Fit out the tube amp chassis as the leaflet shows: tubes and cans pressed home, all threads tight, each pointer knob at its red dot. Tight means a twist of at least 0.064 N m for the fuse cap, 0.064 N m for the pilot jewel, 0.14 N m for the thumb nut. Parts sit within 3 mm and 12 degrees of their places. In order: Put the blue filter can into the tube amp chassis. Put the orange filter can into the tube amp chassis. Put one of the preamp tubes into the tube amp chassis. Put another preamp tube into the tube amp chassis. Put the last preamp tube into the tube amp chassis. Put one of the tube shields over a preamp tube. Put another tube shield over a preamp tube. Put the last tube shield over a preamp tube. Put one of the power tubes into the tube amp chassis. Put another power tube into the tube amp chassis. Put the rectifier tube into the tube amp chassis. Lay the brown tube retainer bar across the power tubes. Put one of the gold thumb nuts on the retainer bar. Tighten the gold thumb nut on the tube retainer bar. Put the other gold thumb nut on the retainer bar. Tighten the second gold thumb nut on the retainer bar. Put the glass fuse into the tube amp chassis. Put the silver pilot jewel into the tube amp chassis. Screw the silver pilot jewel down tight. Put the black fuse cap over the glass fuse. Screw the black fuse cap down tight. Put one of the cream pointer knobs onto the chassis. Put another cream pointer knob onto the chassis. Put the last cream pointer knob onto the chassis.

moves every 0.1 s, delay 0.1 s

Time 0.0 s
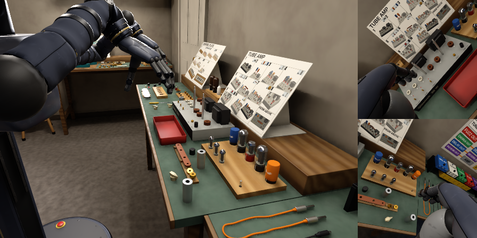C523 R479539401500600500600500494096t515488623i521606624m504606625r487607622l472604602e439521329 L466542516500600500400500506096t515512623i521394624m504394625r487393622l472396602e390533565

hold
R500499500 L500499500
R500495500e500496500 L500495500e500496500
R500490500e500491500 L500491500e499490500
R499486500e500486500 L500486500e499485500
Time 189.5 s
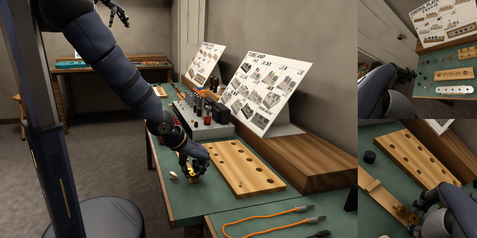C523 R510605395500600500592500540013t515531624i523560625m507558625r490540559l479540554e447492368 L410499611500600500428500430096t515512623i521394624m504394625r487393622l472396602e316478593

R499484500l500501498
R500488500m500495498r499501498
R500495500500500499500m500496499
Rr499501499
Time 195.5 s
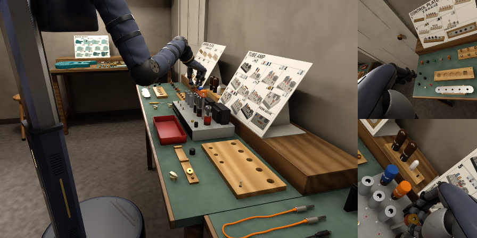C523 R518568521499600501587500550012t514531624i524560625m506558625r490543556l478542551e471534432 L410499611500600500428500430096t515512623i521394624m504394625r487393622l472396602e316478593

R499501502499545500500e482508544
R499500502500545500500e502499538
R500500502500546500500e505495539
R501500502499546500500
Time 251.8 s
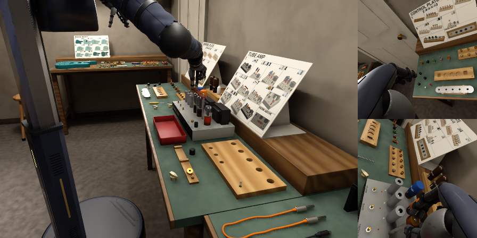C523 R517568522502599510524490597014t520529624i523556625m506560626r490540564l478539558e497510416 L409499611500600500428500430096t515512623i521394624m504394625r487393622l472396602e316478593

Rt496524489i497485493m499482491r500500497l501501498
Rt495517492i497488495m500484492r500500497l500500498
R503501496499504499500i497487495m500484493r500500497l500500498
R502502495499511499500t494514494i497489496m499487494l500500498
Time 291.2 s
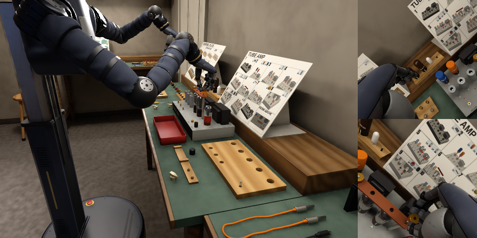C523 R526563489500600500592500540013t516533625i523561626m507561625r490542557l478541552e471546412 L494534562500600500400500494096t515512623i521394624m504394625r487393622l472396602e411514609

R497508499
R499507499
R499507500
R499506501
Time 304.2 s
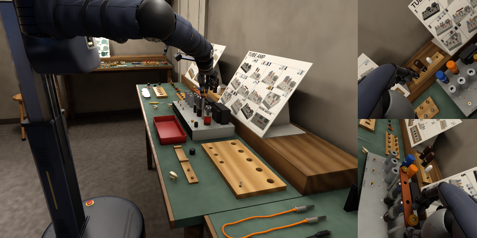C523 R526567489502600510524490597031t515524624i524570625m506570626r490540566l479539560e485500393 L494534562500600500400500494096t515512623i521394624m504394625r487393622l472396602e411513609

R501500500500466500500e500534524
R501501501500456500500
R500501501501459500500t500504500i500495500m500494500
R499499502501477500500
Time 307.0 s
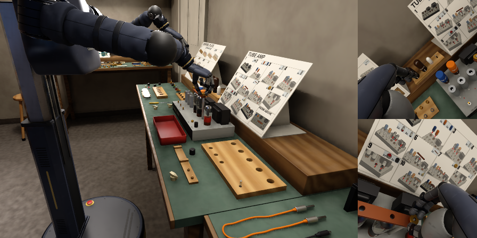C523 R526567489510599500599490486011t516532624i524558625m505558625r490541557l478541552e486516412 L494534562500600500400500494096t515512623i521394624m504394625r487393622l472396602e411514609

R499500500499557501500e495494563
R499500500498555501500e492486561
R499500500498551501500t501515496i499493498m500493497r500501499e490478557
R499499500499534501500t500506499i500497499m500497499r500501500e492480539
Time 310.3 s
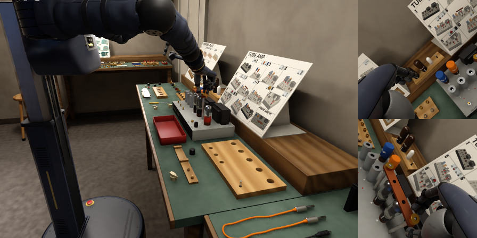C523 R525568489506600508558490581030t515524624i524569626m506570626r490540566l479539559e486493394 L494534562500600500400500494096t515512623i521394624m504394625r487393622l472396602e411514609

R503499500501480499500
R502500500500478500500e498532493
R501500499500474500500e498548496
R500500499500472500500e496547501
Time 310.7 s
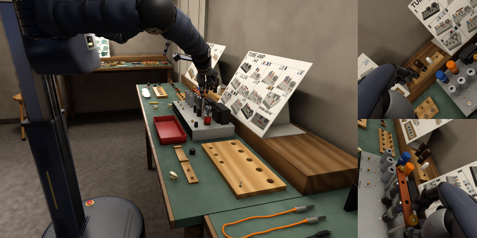C523 R526567489504599510531490594030t515524624i524570626m506570626r490540566l479539559e486496394 L494534562500600500400500494096t515512623i521394624m504394625r487393622l472396602e411513609

R500500499500472500500e498540512
R501500500500465500500e501531527
R501501501500455500500t500501500i500499500m500499500
R500500501500462500500t500505500i500494500m500494500
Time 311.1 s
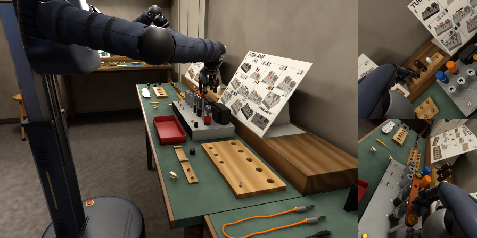C523 R526567489499599510487490599030t515524624i524570626m506570626r490540566l479539559e485513399 L494534562500600500400500494096t515512623i521394624m504394625r487393622l472396602e411513609

R499500501500481500500
Rt500505500i500494500m500494500
Rt500505500i500494500m500494500
R500499499i500494500m500494500
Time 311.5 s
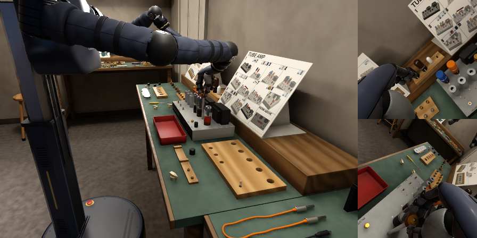C523 R526567489495599510454489588020t515529625i524564626m506564626r490540566l479539559e486515411 L494535562500600500400500494096t515512623i521394624m504394625r487393622l472396602e411513609

Rt500505500i500494500m500497500
Rt501500500i500494500m500499499
Rt501506498i500497499m500496498
Rt501513496i499495498m500493497r500500497l500500498
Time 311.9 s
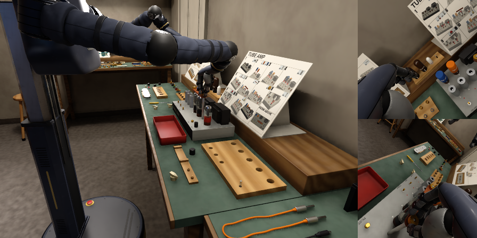C523 R526567489495599509455490588014t515530625i524558626m506561626r490540566l479539559e486515411 L494534562500600500400500494096t515512623i521394624m504394625r487393622l472396602e411513609

Rt501515495i498495497m500493497
R500501500500513500500r500500497l501500497
R500501500499533500500t500513496r500500497
R500500499500543500500r500500497l501501498e493489453
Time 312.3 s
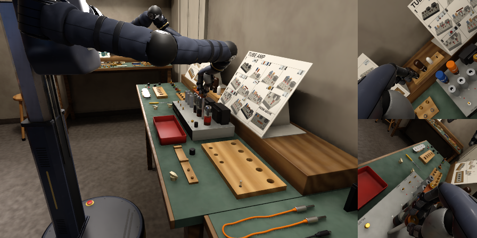C523 R526567489496599509461490591012t516532624i524558625m506560625r490540563l479539557e486515408 L494534562500600500400500494096t515512623i521394624m504394625r487393622l472396602e411513609

R500500499501538499500t500515495i499492497m499492497r500500497l500500498
R500500499501532500500t501516495r500500497l500500498
R501500500500530500500t502516495i498491497m499490496l500500498e500476487
R500500500500529500500m500490496r500501497l500501498e500479491
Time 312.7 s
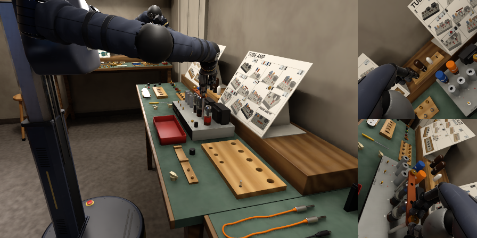C523 R525567489502600510515490598011t514533624i524558625m506561626r490540560l479540554e484509393 L494534562500600500400500493096t515512623i521394624m504394625r487393622l472396602e411513609

R500500499501528500500t501515496i498493498m500491497l500501498e499492494
R500500499500528500500t501516495i498492497m500491496
R500500499500529500500m500490496r499501499l500501499
R500501500500534500500i498491497l500501499
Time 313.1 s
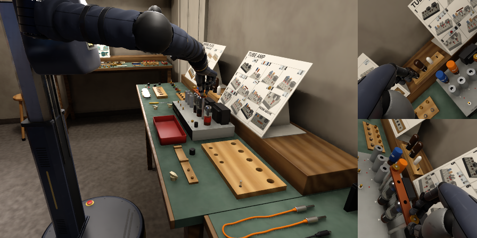C523 R525567489505599509553490584011t515533624i524559626m506561626r491541557l479541552e484504391 L494534562500600500400500494096t515512623i521394624m504394625r487393622l472396602e411513609

R500501500500541500500r499501499
R501500500500547500500
R501500500500552500500e507514541
R501500500500555500500r500502499
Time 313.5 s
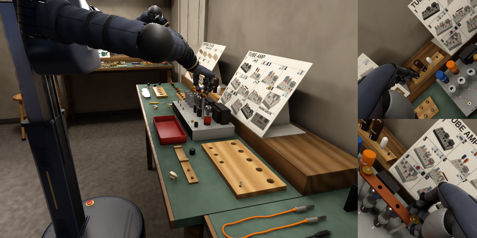C523 R525567489509599505591490541011t515533624i524559626m506561626r490542556l478542551e485511397 L494534562500600500400500494096t515512623i521394624m504394625r487393622l472396602e411513609

R501500500499556500500
R501500499499556500500e499512561
R500501499499556500500e496504562
R500501499499556501500e494493560
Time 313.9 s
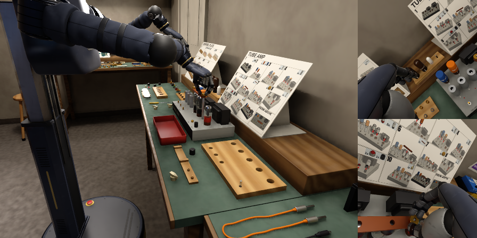C523 R526567490509600497592490462011t515532624i524558625m506560626r490543556l478542551e486517420 L494534562500600500400500494096t515512623i521394624m504394625r487393622l472396602e411513609

R500500499499554501500e492484557
R500500499499548500500t501513496i499494498m500493497e491477553
R499500499499530500500t500504499i500498499m500498499
R499499499500511500500t500499500i500501500m500501500
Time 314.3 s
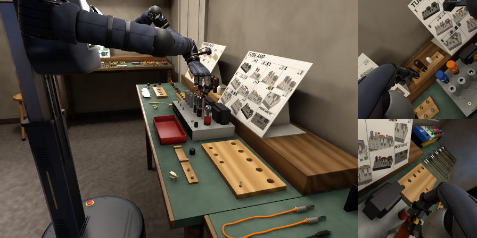C523 R526567490504599491539490408011t515532624i524558625m506560626r490543556l478542551e483511444 L494535562500600500400500494096t515512623i521394624m504394625r487393622l472396602e411513609

R499500498t500498500i499502500m500502500e501497502
Rt500497500i499503500m500503500
Rt500496500i500504500m500504500
Rt500492500i500511500m500509500r500498504l501498502
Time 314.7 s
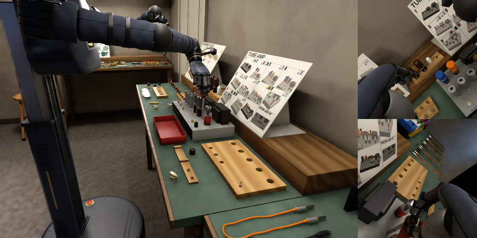C523 R526567489503599490529490405017t515529625i523561626m507562626r490543556l478542551e482509448 L494534562500600500400500494096t515512623i521394624m504394625r487393622l472396602e411514609

Ri500509500m500507500r500499503l501498506
Rt500497500i500506500m500504499r500498507l500499504
Ri500501500r500500504l500499503
Rt500501500l500500502
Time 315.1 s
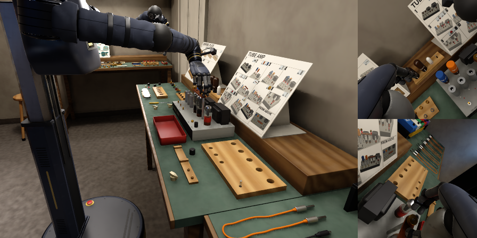C523 R526567489503599490530490405033t515522625i524570626m507570626r490542560l479540555e482509447 L494534562500600500400500494096t515512623i521394624m504394625r487393622l472396602e411514609

Rt500501500r500500502
Rr500500502l500500502
Rr500500502
Rr500500502l500500502
R500500500500497500500
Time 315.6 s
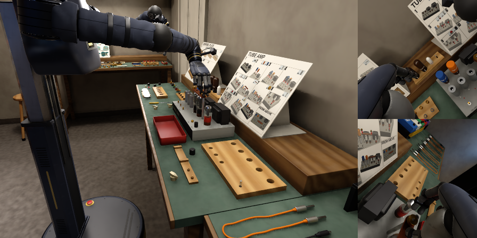C523 R526567489503599490530490405031t515523625i524570626m507570625r490541564l478539558e482509447 L494534562500600500400500494096t515512623i521394624m504394625r487393622l472396602e411514609

R500500500500479500500r500499501l501500501
R499500500500460500500
R499500498500450500500
R499501497500446500500
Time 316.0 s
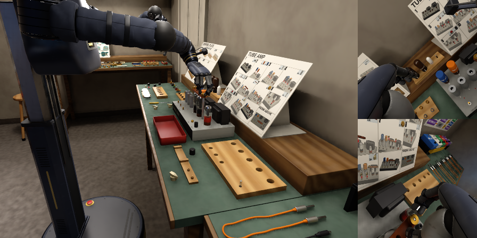C523 R526567490507599492564490424031t515524625i524570626m507570625r490540566l479539559e485508439 L494534562500600500400500494096t515512623i521394624m504394625r487393622l472396602e411514609

R499501498500444500500
R499500499500444500500
R499499500501444500500
R500500499501444501500
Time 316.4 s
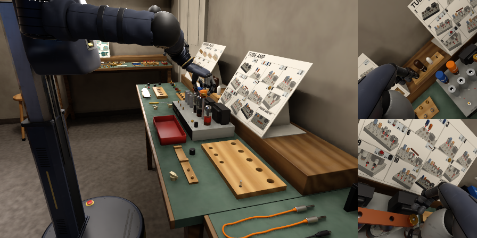C523 R526568489511599499599489495031t515524625i524570626m507570625r490540566l479539559e489503415 L494534562500600500400500494096t515512623i521394624m504394625r487393622l472396602e411514609

R500499498501446500500e493486454
R500500498501449500500 Le500500500
R501499500501457501500
R503498501501469500500
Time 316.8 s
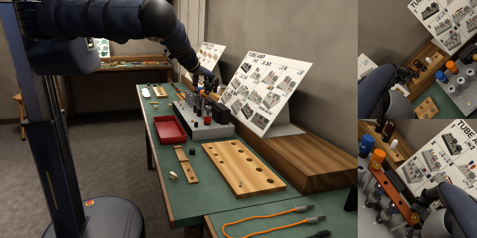C523 R525568489508600506574490566031t515524625i524570626m507570625r490540566l479539559e486497396 L494534562500600500400500494096t515512623i521394624m504394625r487393622l472396602e412514609

R502499500501477500500
R502499499501480501500
R502499499501481500500
R502499500500480499500e499516495
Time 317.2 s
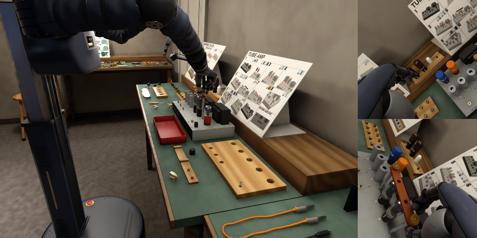C523 R525567489505600509547490588031t515524625i524570626m507570625r490540566l479539559e486490395 L494534562500600500400500494096t515512623i521394624m504394625r487393622l472396602e411514609

R501500500500477500500e499538494
R501500499500474500500e497547496
R501500499500472500500e496545503
R501500500500471500500e498539515
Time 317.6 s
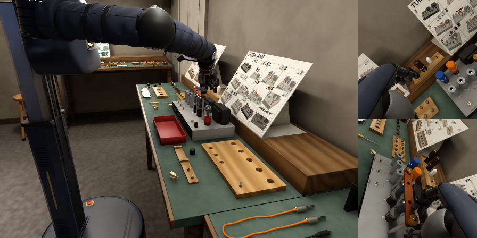C523 R526567489502600510515490598031t515524625i524570626m507570625r490540566l479539559e485502393 L494534562500600500400500494096t515512623i521394624m504394625r487393622l472396602e411514609

R500501501500463500500
R501501501500454500500t500503500i500497500m500498500
R500500501500465500500t500505500i500494500m500495500
R499499501500485500500t500505500
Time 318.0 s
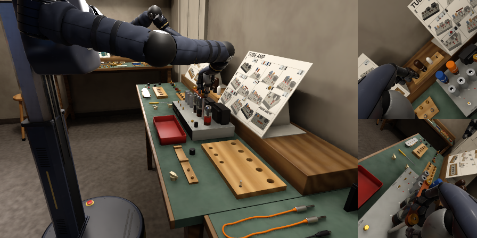C523 R526567489496599510460489591029t515525625i524569626m507569625r490540566l479539559e486514406 L494534562500600500400500494096t515512623i521394624m504394625r487393622l472396602e411513609

Rt500505500i500494500m500495500
Rt500505500i500494500m500495500
R500500499500500500500t500505500i500494500m500495500
Rt500505500i500494500m500495500
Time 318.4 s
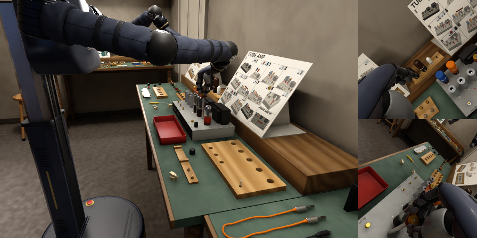C523 R526567489495599510455489588016t515531625i524561626m507562625r490540566l479539559e486514411 L494534561500600500400500494096t515512623i521394624m504394625r487393622l472396602e411513609

Rt500500499m499500500
Rt500507498i499497499m499497499
Rt501515495i499495497m499495497r500500497l500500498
R501501500500501500500t501516495i499495497m500494497
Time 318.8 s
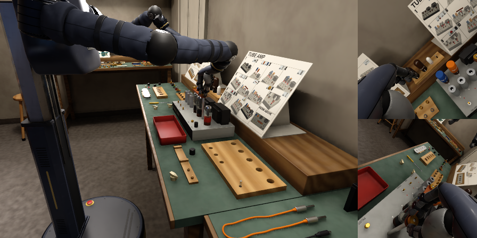C523 R526567489495599509454489588014t515531625i524558626m506561625r490540566l479539559e486514411 L494534562500600500400500494096t515512623i521394624m504394625r487393622l472396602e411513609

R501501500499518500500t501513496m500495498r500500497l501500497
R500500500499539499500t500513496i499493498m500494498r500500497e494496454
R499500500500543499500t500515496i498492498l501501498e493487453
R499500500502536500500t501517495i498491497m500493497r500500497l500500498
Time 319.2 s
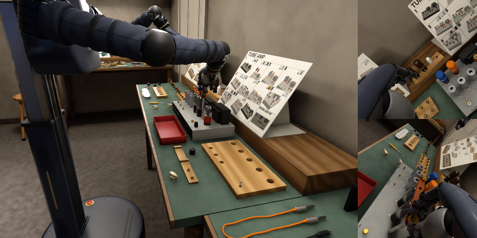C523 R526567489499600509488491599012t515533624i525559625m506560625r490540562l479539556e485514401 L494534562500600500400500494096t515512623i521394624m504394625r487393622l472396602e411513609

R500500500501531500500r500500497l500500498
R500500500500529500500m500492496l500500498
R500500500500528500500r500501497l500501498
R500500500501528501500l500501498e499494495
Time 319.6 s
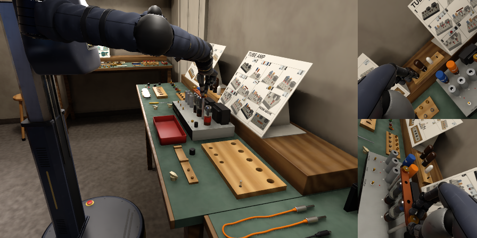C523 R525567489504600509533490594011t515533624i524558625m506561625r490540559l479540554e484506392 L494534562500600500400500494096t515512623i521394624m504394625r487393622l472396602e411513609

R500500500501528501500
R500501500500529500500
R500501500499535500500t503516494r499501499l500501499
R500501500500542500500
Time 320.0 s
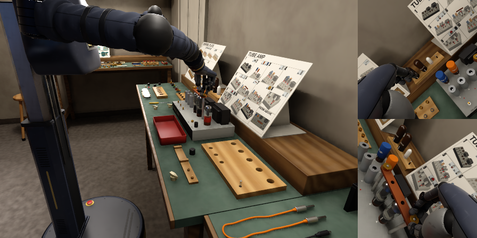C523 R525567489507599507568490572011t514534624i525558625m506561625r490541557l478541552e484505391 L494534562500600500400500494096t515512623i521394624m504394625r487393622l472396602e411514609

R500500501500548499500
R501500501500553500500t503516495i497491497m499491497r500502499e507514544
R501500500500556500500
R501501500499557500500e503511560
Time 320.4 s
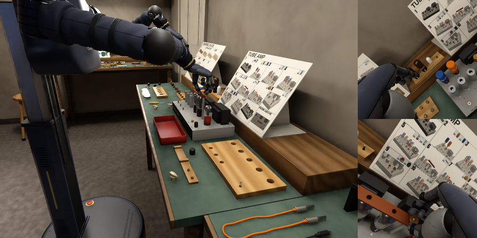C523 R525567490510599502599490509011t515533624i524558625m506560625r490543556l478542551e486513403 L494534562500600500400500494096t515512623i521394624m504394625r487393622l472396602e411514609

R501501500499557500500
R500501500499556501500e495504562
R500501499499555501500e493493560
R500501499499553501500e492481558
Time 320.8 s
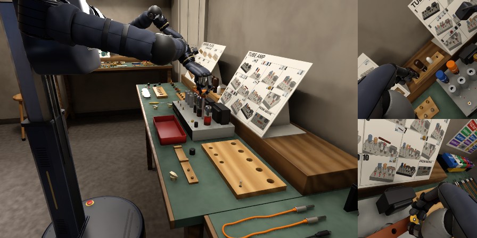C523 R526567490508600494573490433011t516533624i523558625m505559625r490543556l478542551e485517428 L494534562500600500400500494096t515512623i521394624m504394625r487393622l472396602e411514609

R499501499499545500500t501512496i499494498m500496498e491477549
R499500499499526500500t500503500i500499500m500499500
Rt500499500i500501500m500501500
Rt500498500i500502500m500503500
